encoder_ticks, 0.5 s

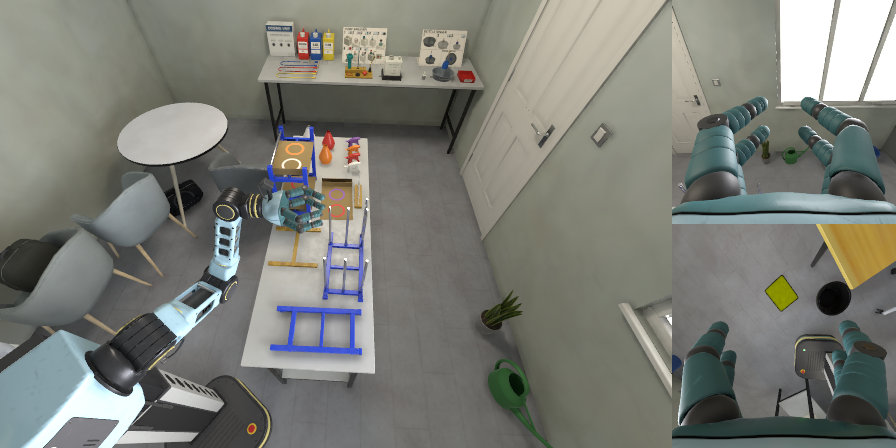R joints 87 119 -113 115 -110 62 2, 250 -561 276, 8 -15 -99, -100 0 -8, 112, tips 19 -66 131, 19 66 131, -19 66 131, -19 -66 131. L joints -26 39 112 118 76 -74 76, 175 682 733, 83 56 1, 56 -83 -1, 34, tips 19 25 132, 19 -25 132, -19 -25 131, -19 25 131. Torso joints 937. Base. Camera 483 359 1262, -37 48 -80, 78 63 1
3039,3406,761,3359,800,2749,2075,112,19,-66,131,19,66,131,-19,66,131,-19,-66,131,1752,2497,3317,3386,2914,1205,2911,34,19,25,132,19,-25,132,-19,-25,131,-19,25,131,937,0,0,2048

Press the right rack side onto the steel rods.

3039,3405,762,3360,799,2750,2076,112,19,-66,131,19,66,131,-19,66,131,-19,-66,131,1752,2498,3316,3385,2914,1205,2910,33,19,25,132,19,-25,132,-19,-25,131,-19,25,131,937,127,11,2160
